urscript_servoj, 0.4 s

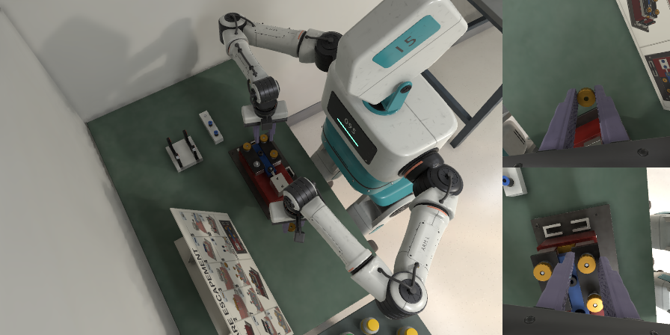R joints 80 53 -69 138 96 -103 -167, 297 -191 948, 0 0 -100, -95 33 0, 34. L joints 101 36 -88 116 -79 93 -30, 380 116 978, 0 0 -100, 94 -34 0, 25. Torso joints 341. Base. Camera 632 372 2118, -19 -38 -91, -88 48 -1
servoj([1.4006, 0.9323, -1.2103, 2.4126, 1.6672, -1.7987, -2.9068]) # right
rq_move(188) # right
servoj([1.7606, 0.6266, -1.5443, 2.0181, -1.3769, 1.6301, -0.5212]) # left
rq_move(206) # left
set_torso([0.341])
set_base([0.000, 0.000, 0.0000])

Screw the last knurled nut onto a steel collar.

rq_move(255) # right
rq_move(255) # left
set_base([0.000, 0.000, -0.0003])
